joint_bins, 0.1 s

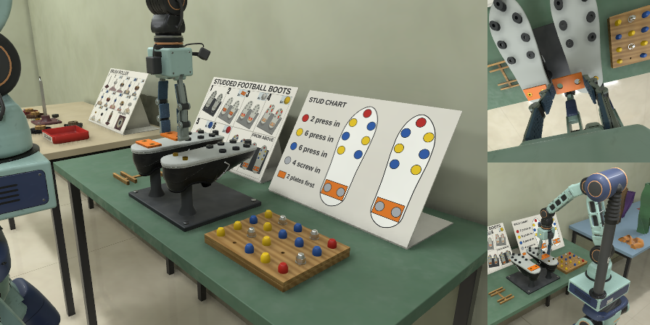R joints -14 14 -4 123 2 43 6, 408 72 194, 1 1 -100, 5 -100 -1, 67. Torso joints 380. Base. Camera -37 -772 404, 58 76 -30, 79 -61 0

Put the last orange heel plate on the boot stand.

132 128 126 132 128 124 122 105 128 128 128 128
